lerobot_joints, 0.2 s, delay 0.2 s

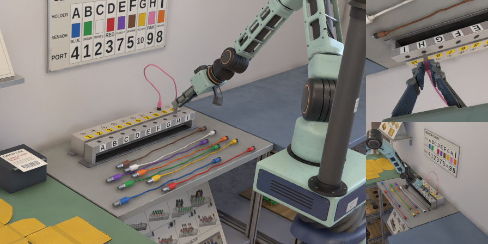R joints 48 41 34 119 1 -15 -30, 618 -136 118, 70 2 -71, 0 100 2, 15. Torso joints 353. Base. Camera -614 1305 855, 59 -70 -39, -74 -67 9
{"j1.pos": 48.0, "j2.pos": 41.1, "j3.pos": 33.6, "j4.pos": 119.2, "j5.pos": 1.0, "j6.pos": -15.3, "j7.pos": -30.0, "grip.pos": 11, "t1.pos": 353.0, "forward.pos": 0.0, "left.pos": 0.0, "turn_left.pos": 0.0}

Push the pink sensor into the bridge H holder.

{"j1.pos": 47.3, "j2.pos": 42.8, "j3.pos": 32.7, "j4.pos": 119.1, "j5.pos": 0.6, "j6.pos": -17.0, "j7.pos": -30.5, "grip.pos": 0, "t1.pos": 353.0, "forward.pos": 0.0, "left.pos": -0.1, "turn_left.pos": 0.0}
